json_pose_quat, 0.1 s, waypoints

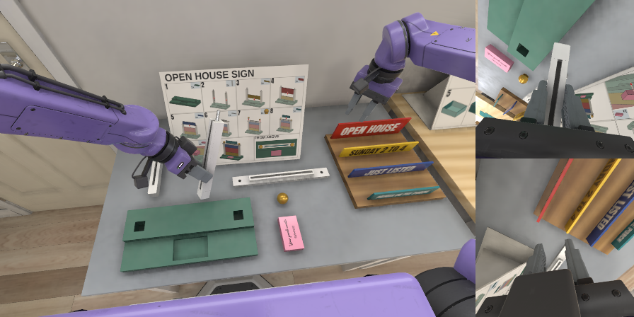R 540 -397 942, 0 0 -100, -75 -66 0, 32. L 412 53 894, -2 -52 -85, 86 43 -28, 25. Base. Head -6 56. Camera 121 -8 1384, 56 -6 -83, -10 -99 0
{"right": {"position": [0.540, -0.397, 0.942], "rotation": [0.001, -0.912, 0.411, 0.000], "gripper": 0.032}, "left": {"position": [0.412, 0.053, 0.894], "rotation": [0.123, 0.478, 0.836, -0.240], "gripper": 0.025}, "base": [0.000, 0.000, 0.000], "head": [-0.103, 0.977]}

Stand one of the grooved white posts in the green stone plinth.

{"left": {"position": [0.391, 0.025, 0.901], "rotation": [0.189, 0.534, 0.780, -0.265], "gripper": 0.016}, "head": [-0.095, 0.975]}
